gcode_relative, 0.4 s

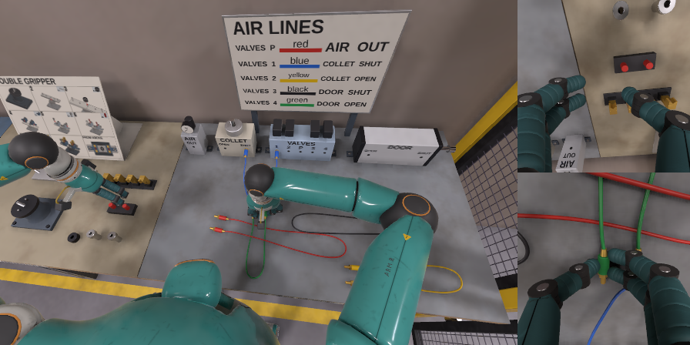R 396 -94 19, 7 2 -100, -10 100 1, 7, tips 0 -13 145, 12 13 147, -12 11 146. L 350 320 156, 8 -1 -100, 16 99 0, 40, tips 0 29 145, 12 -28 147, -12 -28 146. Base. Camera 106 -171 732, 51 14 -85, 13 -99 -8

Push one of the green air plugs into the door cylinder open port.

T1 G91 G1 X0.0 Y0.1 Z-2.0 A0.0 B0.0 C0.0 S0.0
T2 G91 G1 X0.0 Y0.0 Z0.0 A0.0 B0.0 C0.0 S39.7
